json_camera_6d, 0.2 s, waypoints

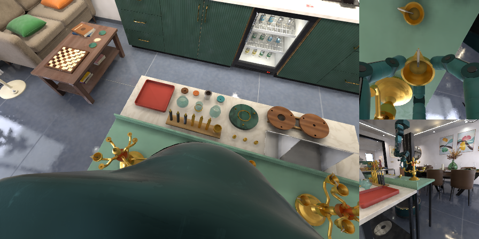R -82 281 758, 2 45 90, -48 79 -38, 40, tips 0 -30 152, 23 13 152, -25 14 152. Base. Camera 1719, 0 -46 -89
{"arm": {"position": [-0.082, 0.281, 0.758], "rotation": [0.879, 0.421, -0.225, -0.477, 0.790, -0.385], "gripper": 0.040, "thumb": [0.000, -0.030, 0.152], "index": [0.023, 0.013, 0.152], "middle": [-0.025, 0.014, 0.152]}, "base": [0.000, 0.000, 0.000]}

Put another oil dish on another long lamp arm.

{"arm": {"position": [-0.098, 0.241, 0.748], "rotation": [0.819, 0.514, -0.254, -0.573, 0.740, -0.352], "gripper": 0.026, "thumb": [0.000, -0.017, 0.147], "index": [0.009, 0.004, 0.145], "middle": [-0.010, 0.004, 0.145]}, "base": [0.000, 0.000, 0.000]}
